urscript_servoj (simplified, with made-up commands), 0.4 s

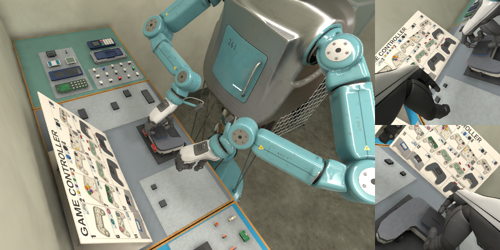R joints 49 19 -87 109 9 -88 90, 392 -11 47, 1 6 -100, 100 -1 1, 23, tips 17 20 107, 17 72 108, 6 45 64. L joints 41 59 -63 128 33 -61 45, 400 191 110, 0 0 -100, -91 42 0, 21, tips 15 -22 124, 15 -72 125, 7 -43 74. Torso joints 408. Base. Camera 687 462 756, -44 -49 -76, -84 52 15
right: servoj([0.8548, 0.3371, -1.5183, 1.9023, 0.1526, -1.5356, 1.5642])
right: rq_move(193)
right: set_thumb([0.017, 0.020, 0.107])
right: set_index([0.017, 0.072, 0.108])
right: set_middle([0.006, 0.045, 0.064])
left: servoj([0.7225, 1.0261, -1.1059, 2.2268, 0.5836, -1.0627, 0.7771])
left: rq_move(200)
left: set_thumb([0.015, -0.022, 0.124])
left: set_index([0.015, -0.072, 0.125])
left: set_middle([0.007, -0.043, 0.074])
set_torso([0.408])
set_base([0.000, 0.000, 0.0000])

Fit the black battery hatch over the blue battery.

right: servoj([0.8404, 0.3410, -1.5173, 1.8896, 0.1396, -1.5049, 1.5769])
right: rq_move(233)
right: set_thumb([0.017, 0.023, 0.106])
right: set_index([0.017, 0.068, 0.107])
left: rq_move(199)
